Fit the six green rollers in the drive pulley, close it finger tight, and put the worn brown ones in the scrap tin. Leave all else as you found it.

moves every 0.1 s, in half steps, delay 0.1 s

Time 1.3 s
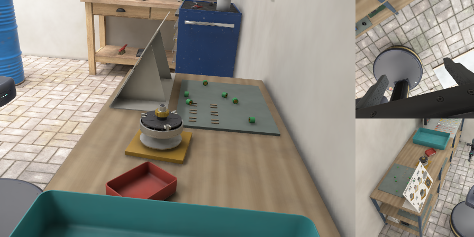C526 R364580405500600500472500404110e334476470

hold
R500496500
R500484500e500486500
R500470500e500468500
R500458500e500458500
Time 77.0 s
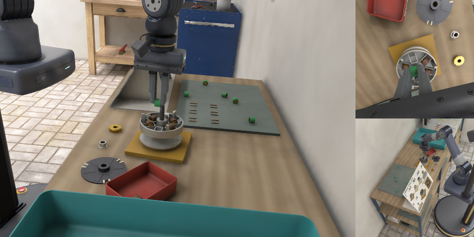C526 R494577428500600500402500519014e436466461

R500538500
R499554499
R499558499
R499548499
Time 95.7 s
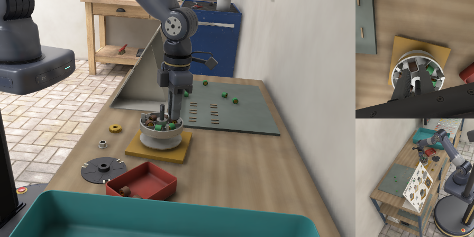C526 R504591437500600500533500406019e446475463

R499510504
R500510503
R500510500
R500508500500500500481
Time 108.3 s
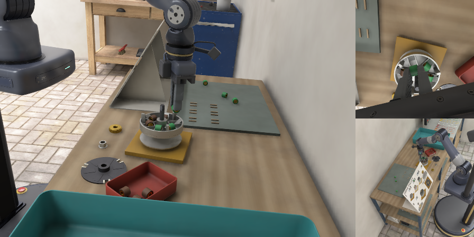C526 R505584437500600500533500406014e444472464

hold
R497516500
R497532500
R497534500
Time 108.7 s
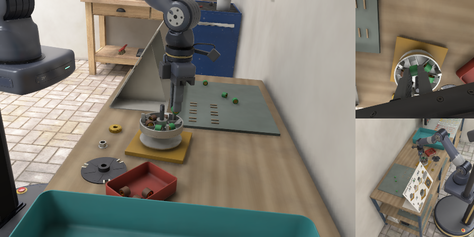C526 R505586438499600500533501406014e445473464

R497524500
R496518499
R497512500
R496506504
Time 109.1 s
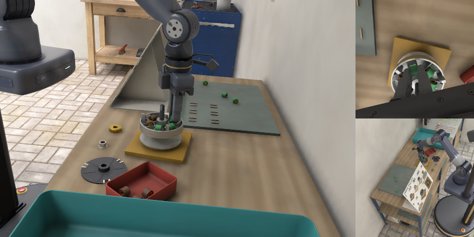C526 R505591437500600500533500406014e447476463

R496502507
R495502509
R495504509
R497506503
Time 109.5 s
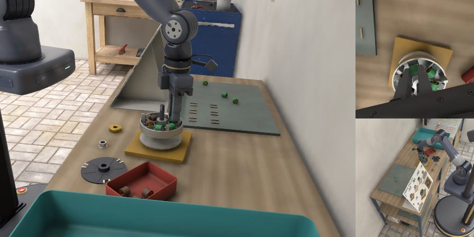C526 R504592438500600500533500406014e447476463

R497506500
R499504499
R499504499
hold
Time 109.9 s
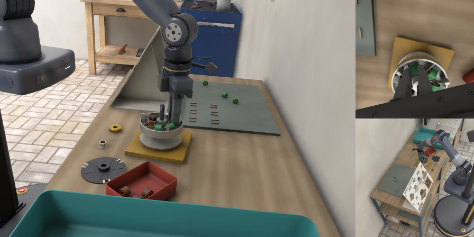C526 R504593438500600500533501406014e448477463

hold
hold
R500498500499500499515
R500498500500500500505
hold
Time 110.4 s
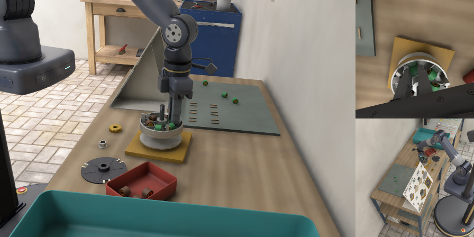C526 R504594438500600500533500406014e448477463

R497498500
R496488502
R496470502
R494456503500494497500
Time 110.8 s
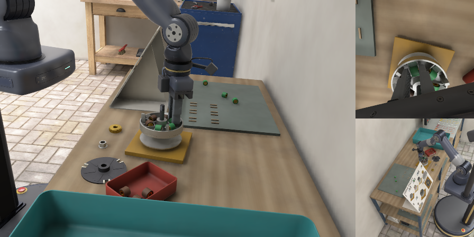C526 R505593438499600500533501406019e448477463

R494450506501484499500
R490458507500464500500
R483474509500442500500
R478488512500428500500
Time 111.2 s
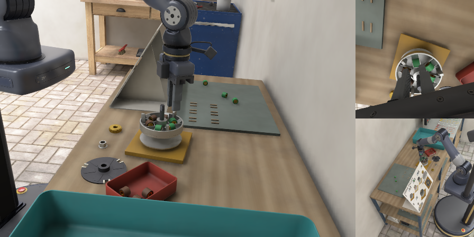C526 R504584439500600500546500411019e443471465

R479496513500424500500
R481506515500422500500
R481514512500422500500
R483524509500436500500
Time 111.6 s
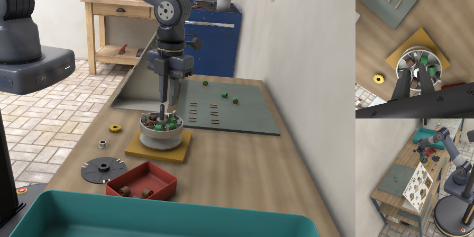C526 R499583442500600501586500449019e441468467

R489532506500460500500
R496532504500480500500
R502524504
R503516503
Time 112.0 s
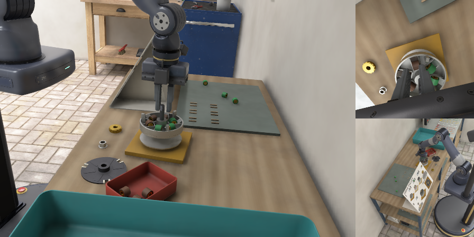C526 R497589444500600501598500481019e443470466

R500514503
R499512501
R497512500
R499508499500500500481
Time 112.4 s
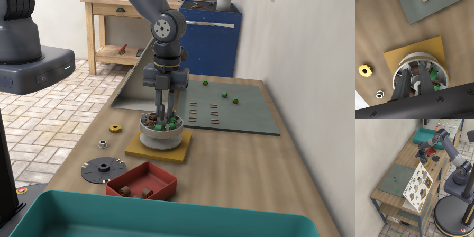C526 R498593444500600501598500481019e445472466

hold
hold
hold
hold
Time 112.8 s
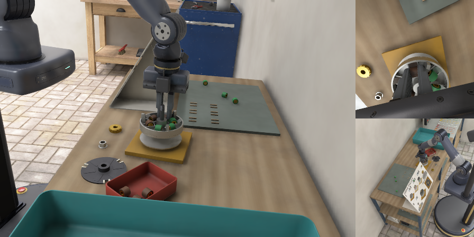C526 R498594444500600501598500481014e445473466

hold
R496478499
R497452497
R497422497
R498402490500504500500
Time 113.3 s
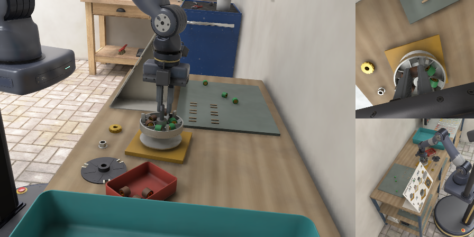C526 R498587444500600501598500481014e443470466

R494400469500510500500
R489416442500516500500
R481450416500522500500
R476484400500526500500
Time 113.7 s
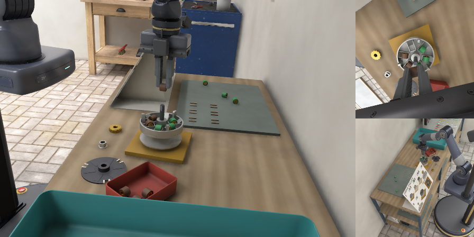C526 R496568435500600500596500473014e434462467

R475514396500528500500
R476532397500528500500
R475548402499526501500
R473556403497524500500
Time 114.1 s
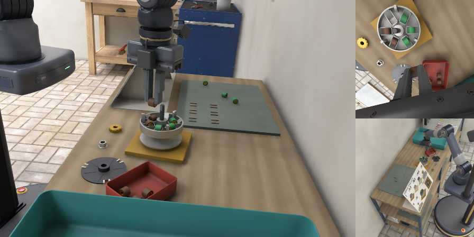C526 R492571415500600501590501456014e433467456

R475564410499524499500
R479572417499522499500
R484580430499518499500
R486584442499516499500
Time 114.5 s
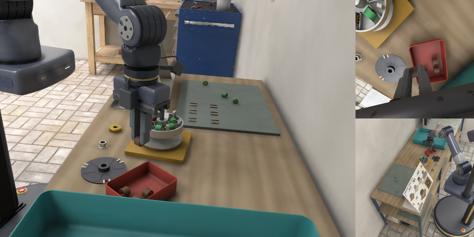C526 R487587393500600501579501439014e435478442

R492582465500510500500
R497574486
R499554499
R499532501
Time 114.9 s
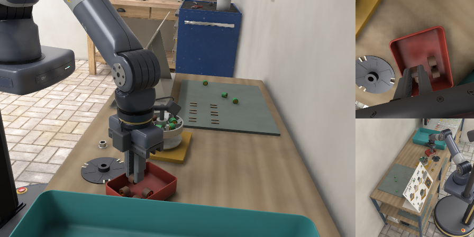C526 R485604387500600501576501434014e438492434

R500512503
hold
R499498501
hold
R499498501499500499514
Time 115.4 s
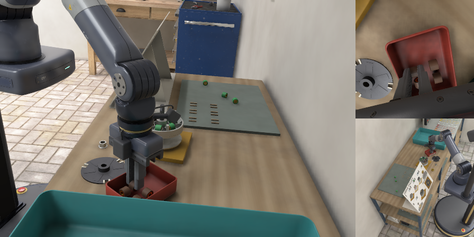C526 R486607387500600501576501435014e439495433

R499498501499500499506
hold
hold
R499494501
